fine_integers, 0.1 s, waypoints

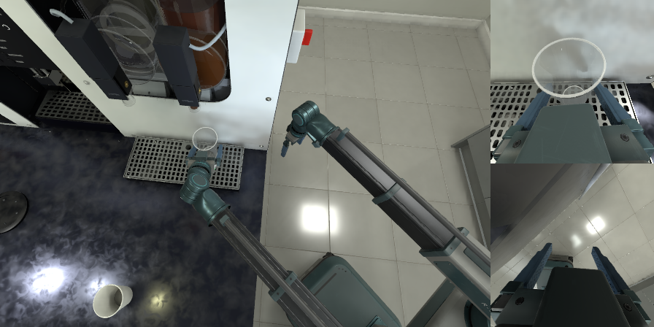R 794 -170 881, 0 0 -100, 0 -100 0, 80. L 959 112 980, 62 -53 -58, -65 -76 0, 80. Camera 584 244 1739, 30 -24 -92, -63 -78 0
79381,-17031,88057,-31416,1,35,8000,95852,11188,97975,23899,-8809,12275,8000

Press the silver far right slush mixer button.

79321,-17005,88057,-31417,1,16,8000,92778,13618,97995,23922,-8818,12245,8000
